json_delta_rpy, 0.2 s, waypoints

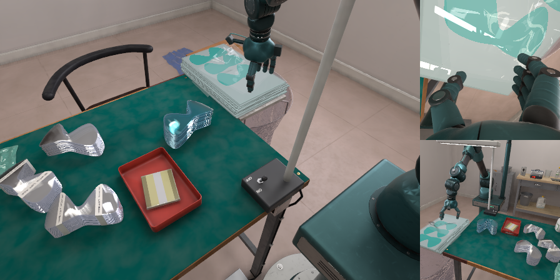R 590 -80 70, 5 -12 -99, 47 -87 13, 89, tips 0 -55 145, 35 54 147, 12 51 147, -12 54 147, -35 55 147. Camera 52 489 559, 57 -40 -72, -58 -82 -1

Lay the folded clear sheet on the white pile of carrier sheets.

{"arm": {"position": {"x": -0.7, "y": -0.7, "z": -6.0}, "rotation": {"roll": 0.6, "pitch": 0.8, "yaw": -0.5}, "grip": 0.88, "thumb": {"thumb_x": 0.0, "thumb_y": -12.0, "thumb_z": 0.0}, "index": {"index_x": 0.0, "index_y": 11.0, "index_z": 0.0}, "middle": {"middle_x": 0.0, "middle_y": 13.0, "middle_z": 0.0}, "ring": {"ring_x": 0.0, "ring_y": 11.0, "ring_z": 0.0}, "little": {"little_x": 0.0, "little_y": 10.0, "little_z": 0.0}}}
